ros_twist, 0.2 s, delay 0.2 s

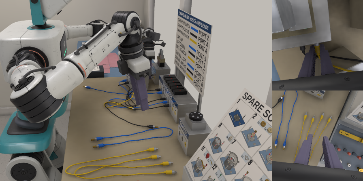R 404 -349 1102, 19 5 -98, 25 -97 0, 27. L 577 372 885, 0 -12 -99, 0 -99 12, 12. Base. Camera 270 -1067 1497, 14 89 -43, 99 -15 1

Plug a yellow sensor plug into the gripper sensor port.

right_twist: {linear: {x: 0.000, y: 0.000, z: 0.000}, angular: {x: 0.00, y: 0.00, z: 0.00}}
right_gripper: {position: 0.027}
left_twist: {linear: {x: 0.011, y: 0.001, z: 0.002}, angular: {x: 0.00, y: -0.02, z: 0.00}}
left_gripper: {position: 0.000}
cmd_vel: {linear: {x: 0.000, y: 0.000}, angular: {z: 0.00}}
